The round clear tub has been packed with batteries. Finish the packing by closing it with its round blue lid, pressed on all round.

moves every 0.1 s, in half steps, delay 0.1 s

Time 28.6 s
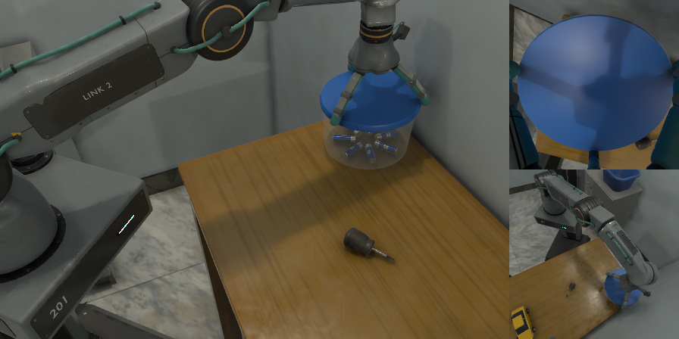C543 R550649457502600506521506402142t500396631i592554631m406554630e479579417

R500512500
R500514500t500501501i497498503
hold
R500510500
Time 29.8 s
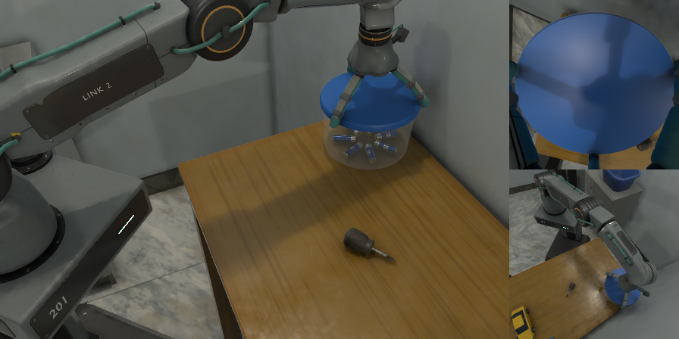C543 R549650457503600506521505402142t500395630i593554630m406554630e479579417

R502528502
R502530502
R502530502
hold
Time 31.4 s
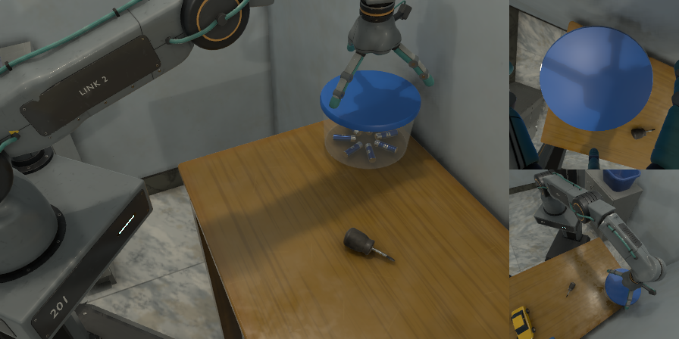C543 R549637458503600507521506403142t500391627i595555629m405555629e477574416

R426418468
R417422463
R420434466
R434448472
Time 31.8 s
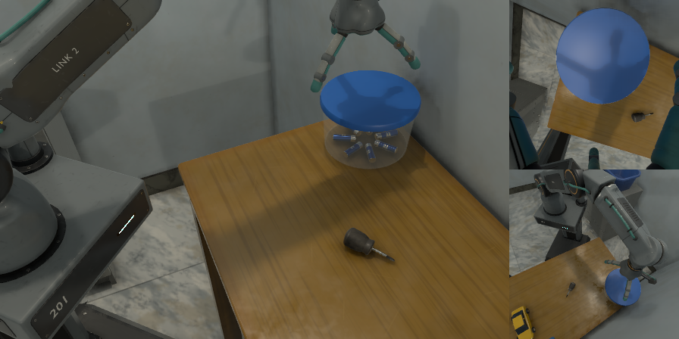C543 R538624453504600507521506403142t500391627i595555629m405554629e469552412

R456466481
hold
hold
hold
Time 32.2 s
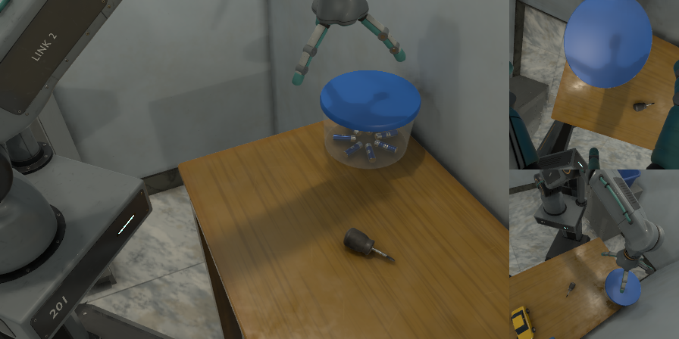C543 R531619450504600507521506403142t500391627i595555629m405554629e462540409

hold
hold
hold
hold
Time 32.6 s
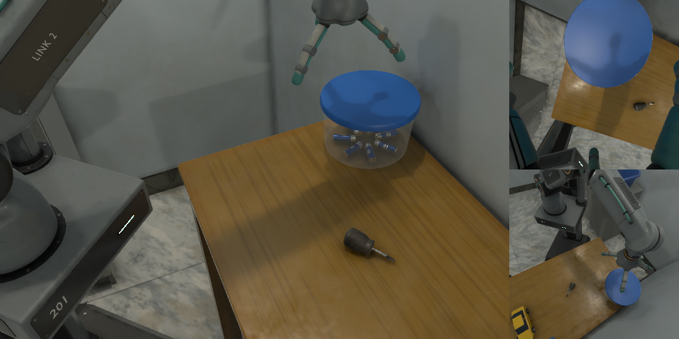C543 R531619450503600507521506403142t500391627i595555629m405554629e462540409

hold
hold
hold
hold
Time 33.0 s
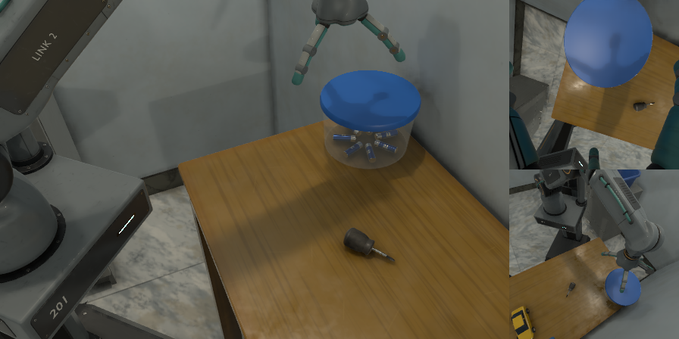C543 R531619450503600507521506403142t500391627i595555629m405554629e462540409

done
